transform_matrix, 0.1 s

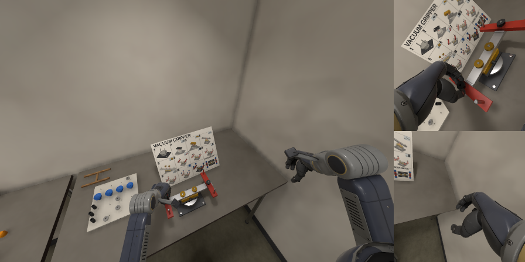R 393 -391 369, 0 0 -100, 92 -39 0, 44, tips 15 18 124, 24 76 125, 6 76 125, -10 40 66, -22 39 59. L 440 126 134, 1 0 -100, -99 17 -1, 18, tips 13 -31 124, 23 -64 125, 6 -64 125, -10 -42 56, -22 -42 51. Base. Camera 119 -7 804, 79 -5 -61, -7 -100 0
right matrix: 0.390 0.921 0.001 0.393 0.921 -0.390 0.001 -0.391 0.001 0.000 -1.000 0.369; gripper: 0.044; thumb: 0.015 0.018 0.124; index: 0.024 0.076 0.125; middle: 0.006 0.076 0.125; ring: -0.010 0.040 0.066; little: -0.022 0.039 0.059
left matrix: -0.170 -0.985 0.008 0.440 -0.985 0.170 0.003 0.126 -0.004 -0.007 -1.000 0.134; gripper: 0.018; thumb: 0.013 -0.031 0.124; index: 0.023 -0.064 0.125; middle: 0.006 -0.064 0.125; ring: -0.010 -0.042 0.056; little: -0.022 -0.042 0.051
base: 0.000 0.000 0.000

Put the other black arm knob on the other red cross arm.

right matrix: 0.390 0.921 0.001 0.393 0.921 -0.390 0.000 -0.391 0.000 0.001 -1.000 0.369; middle: 0.006 0.077 0.125; little: -0.021 0.039 0.059
left matrix: -0.170 -0.985 0.008 0.440 -0.985 0.170 0.003 0.125 -0.004 -0.007 -1.000 0.131; gripper: 0.003; thumb: 0.015 -0.042 0.120; index: 0.023 -0.058 0.123; middle: 0.006 -0.058 0.123; ring: -0.011 -0.043 0.056; little: -0.021 -0.041 0.051
